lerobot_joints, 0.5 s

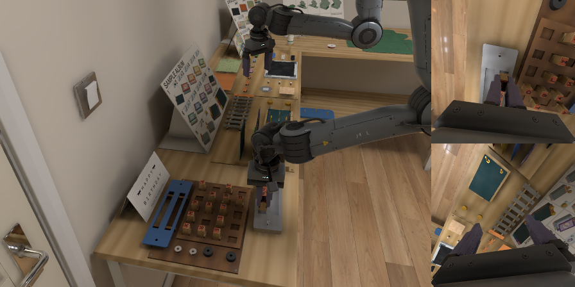R joints -15 4 -1 117 15 -102 32, 340 -272 210, 0 0 -100, 71 71 0, 94. L joints -25 8 4 100 -30 -72 -59, 255 275 58, 0 0 -100, 100 4 0, 15. Torso joints 771. Base. Camera 238 953 735, 18 -79 -58, -98 -20 -2
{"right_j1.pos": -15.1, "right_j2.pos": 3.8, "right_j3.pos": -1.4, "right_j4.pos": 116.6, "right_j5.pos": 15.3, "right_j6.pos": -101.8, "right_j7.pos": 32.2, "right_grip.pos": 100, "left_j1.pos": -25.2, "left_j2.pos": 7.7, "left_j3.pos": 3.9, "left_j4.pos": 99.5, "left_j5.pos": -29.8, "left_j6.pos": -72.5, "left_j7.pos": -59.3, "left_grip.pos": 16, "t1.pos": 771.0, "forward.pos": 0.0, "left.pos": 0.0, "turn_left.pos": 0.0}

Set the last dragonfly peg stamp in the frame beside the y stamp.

{"right_j1.pos": -15.1, "right_j2.pos": 3.8, "right_j3.pos": -1.4, "right_j4.pos": 116.6, "right_j5.pos": 15.3, "right_j6.pos": -101.8, "right_j7.pos": 32.2, "right_grip.pos": 100, "left_j1.pos": -24.5, "left_j2.pos": 8.7, "left_j3.pos": 2.4, "left_j4.pos": 97.5, "left_j5.pos": -28.4, "left_j6.pos": -70.9, "left_j7.pos": -59.1, "left_grip.pos": 0, "t1.pos": 771.0, "forward.pos": -0.1, "left.pos": 0.0, "turn_left.pos": 0.0}
